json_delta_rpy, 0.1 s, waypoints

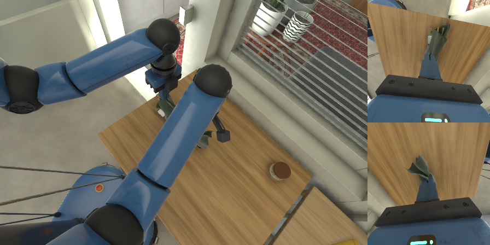R 510 -78 161, 1 1 -100, -100 1 -1, 2. L 507 77 163, 0 0 -100, 100 0 0, 2. Base. Camera 293 -200 679, 35 27 -90, 76 -65 9

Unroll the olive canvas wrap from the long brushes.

{"right": {"position": {"x": -73.0, "y": -0.1, "z": -15.0}, "rotation": {"roll": -0.2, "pitch": 0.3, "yaw": -1.6}, "grip": 0.00}, "left": {"position": {"x": -72.9, "y": -1.1, "z": -15.5}, "rotation": {"roll": 0.1, "pitch": 0.4, "yaw": -1.9}, "grip": 0.00}, "base": {"forward": -0.7, "left": 0.3, "turn_left": 0.0}}
